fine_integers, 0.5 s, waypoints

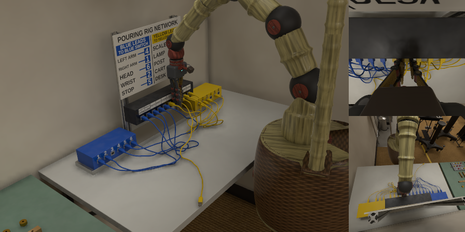R 632 -236 152, 0 0 -100, -23 -97 0, 14. Base. Camera -66 1212 864, 40 -80 -44, -90 -42 -6
63176,-23625,15192,31156,-3686,-38,1359,0,0,0

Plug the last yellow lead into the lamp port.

63165,-23519,15210,31155,-3722,-3,2890,7,-2,0
